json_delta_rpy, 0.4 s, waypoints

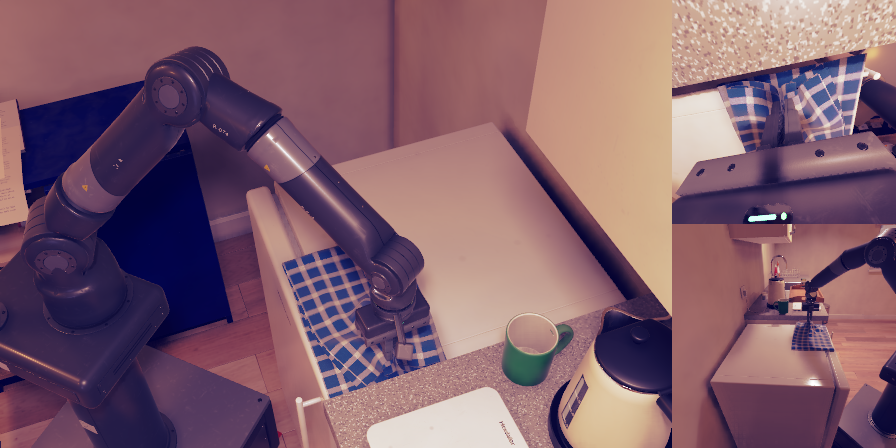R 129 -603 900, -1 1 -100, -75 66 1, 5. Camera -564 -896 2038, 59 33 -74, 44 -90 -5

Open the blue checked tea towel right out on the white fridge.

{"arm": {"position": {"x": -3.0, "y": -2.1, "z": -32.6}, "rotation": {"roll": 0.1, "pitch": 0.0, "yaw": 1.2}, "grip": 0.18}}
